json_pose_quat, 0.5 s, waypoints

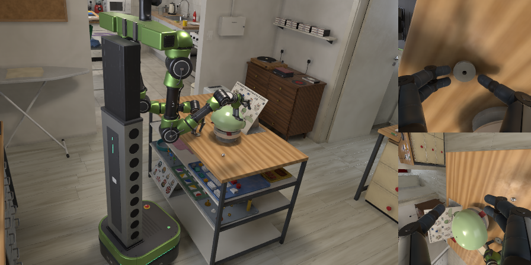R 500 -361 327, 61 -12 -78, -78 0 -62, 72, tips 0 -45 145, 12 44 147, -12 44 147. L 503 20 20, 0 1 -100, 98 22 0, 44, tips 0 31 133, 12 -31 135, -12 -31 134. Base. Camera -932 -1410 1093, 63 62 -47, 73 -68 9
{"right": {"position": [0.500, -0.361, 0.327], "rotation": [0.191, -0.652, 0.682, -0.272], "gripper": 0.072, "thumb": [0.000, -0.045, 0.145], "index": [0.012, 0.044, 0.147], "middle": [-0.012, 0.044, 0.147]}, "left": {"position": [0.503, 0.020, 0.020], "rotation": [0.003, -0.624, -0.782, -0.001], "gripper": 0.044, "thumb": [0.000, 0.031, 0.133], "index": [0.012, -0.031, 0.135], "middle": [-0.012, -0.031, 0.134]}, "base": [0.000, 0.000, 0.000]}

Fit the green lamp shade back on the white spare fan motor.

{"right": {"gripper": 0.073, "middle": [-0.012, 0.044, 0.146]}, "left": {"position": [0.503, 0.020, 0.003], "rotation": [0.002, -0.624, -0.781, -0.001], "gripper": 0.046, "thumb": [0.000, 0.033, 0.131], "index": [0.012, -0.032, 0.132], "middle": [-0.012, -0.032, 0.132]}}
